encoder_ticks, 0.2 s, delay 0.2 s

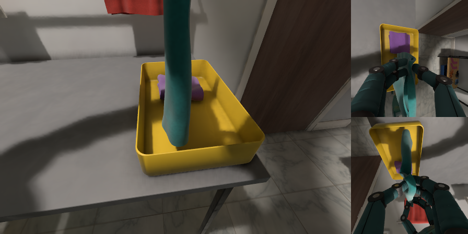R joints 108 43 -69 132 78 -99 22, 363 -30 1077, 52 -1 -85, 1 100 -1, 3, tips 0 -10 143, 12 9 145, -12 10 145. L joints 100 45 -68 97 -91 71 -14, 504 -28 1077, 28 -37 -89, -5 -93 37, 6, tips 0 13 144, 12 -11 146, -12 -10 144. Torso joints 481. Base. Head -8 42. Camera 191 -12 1042, 74 -10 -67, -14 -99 0
3282,2533,1259,3555,2939,922,2300,3,0,-10,143,12,9,145,-12,10,145,3185,2556,1279,3157,1014,2852,1891,6,0,13,144,12,-11,146,-12,-10,144,481,0,0,2048,1958,2527

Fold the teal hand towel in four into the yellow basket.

3271,2512,1250,3528,2944,929,2291,0,0,-1,139,12,2,142,-12,3,142,3181,2555,1268,3151,1017,2866,1882,0,0,2,140,12,-4,143,-12,-4,142,481,0,0,2048,1957,2527
